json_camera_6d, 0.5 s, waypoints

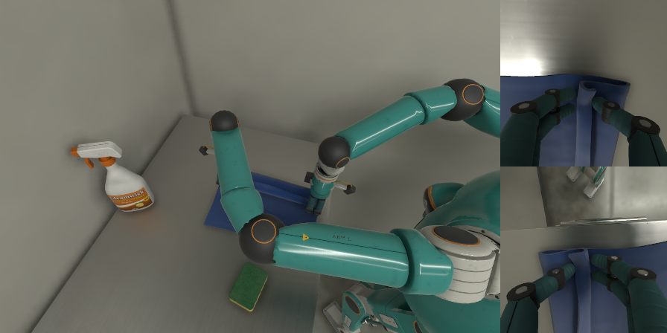R 191 109 776, -1 61 79, -31 75 -58, 21, tips 0 -20 145, 12 18 146, -12 18 146. L -65 40 828, 0 61 79, 31 -75 58, 21, tips 0 20 145, 12 -19 146, -12 -18 146. Camera 1620, 0 -61 -79
{"right": {"position": [0.191, 0.109, 0.776], "rotation": [0.951, 0.249, -0.184, -0.310, 0.754, -0.579], "gripper": 0.021, "thumb": [0.000, -0.020, 0.145], "index": [0.012, 0.018, 0.146], "middle": [-0.012, 0.018, 0.146]}, "left": {"position": [-0.065, 0.040, 0.828], "rotation": [-0.950, -0.248, 0.187, 0.311, -0.752, 0.582], "gripper": 0.021, "thumb": [0.000, 0.020, 0.145], "index": [0.012, -0.019, 0.146], "middle": [-0.012, -0.018, 0.146]}}

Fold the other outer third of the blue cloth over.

{"right": {"position": [0.174, 0.126, 0.720], "rotation": [0.920, 0.318, -0.230, -0.392, 0.720, -0.572], "gripper": 0.035, "thumb": [0.000, -0.027, 0.146], "index": [0.012, 0.026, 0.147], "middle": [-0.012, 0.025, 0.147]}, "left": {"position": [-0.080, 0.057, 0.770], "rotation": [-0.978, -0.169, 0.124, 0.210, -0.775, 0.596], "gripper": 0.035, "thumb": [0.000, 0.026, 0.145], "index": [0.012, -0.026, 0.146], "middle": [-0.012, -0.025, 0.146]}}
